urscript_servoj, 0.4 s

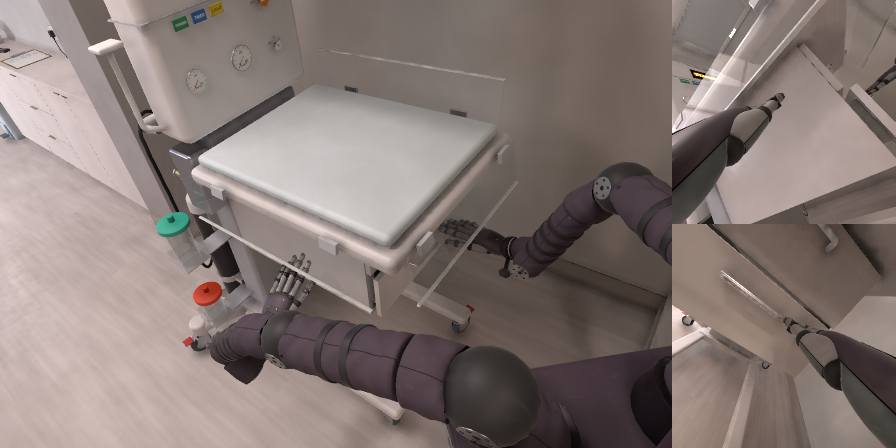R joints 0 88 -6 77 -39 -45 -1, 734 -28 601, 37 29 -88, 70 54 47, 32, tips 61 119 83, 27 160 110, 5 171 116, -18 161 111, -41 136 96. L joints 53 86 -7 36 91 86 -138, 618 477 672, 70 -45 -56, -47 30 -83, 30, tips 61 -119 83, 27 -157 113, 4 -171 116, -18 -161 111, -41 -134 100. Torso joints 520. Camera -196 342 1628, 76 1 -65, -10 -99 -13
servoj([-0.0024, 1.5274, -0.1129, 1.3441, -0.6857, -0.7767, -0.0145]) # right
rq_move(184) # right
set_thumb([0.061, 0.119, 0.083]) # right
set_index([0.027, 0.160, 0.110]) # right
set_middle([0.005, 0.171, 0.116]) # right
set_ring([-0.018, 0.161, 0.111]) # right
set_little([-0.041, 0.136, 0.096]) # right
servoj([0.9333, 1.4935, -0.1150, 0.6228, 1.5871, 1.5037, -2.4017]) # left
rq_move(187) # left
set_thumb([0.061, -0.119, 0.083]) # left
set_index([0.027, -0.157, 0.113]) # left
set_middle([0.004, -0.171, 0.116]) # left
set_ring([-0.018, -0.161, 0.111]) # left
set_little([-0.041, -0.134, 0.100]) # left
set_torso([0.520])

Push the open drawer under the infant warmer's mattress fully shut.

servoj([-0.0177, 1.5620, -0.0987, 1.2666, -0.6827, -0.7369, -0.0028]) # right
rq_move(181) # right
set_index([0.027, 0.159, 0.111]) # right
set_middle([0.006, 0.174, 0.112]) # right
servoj([0.8982, 1.4016, -0.1319, 0.7540, 1.6129, 1.4967, -2.4370]) # left
rq_move(186) # left
set_thumb([0.061, -0.118, 0.083]) # left
set_index([0.027, -0.160, 0.110]) # left
set_middle([0.004, -0.170, 0.117]) # left
set_little([-0.041, -0.136, 0.096]) # left
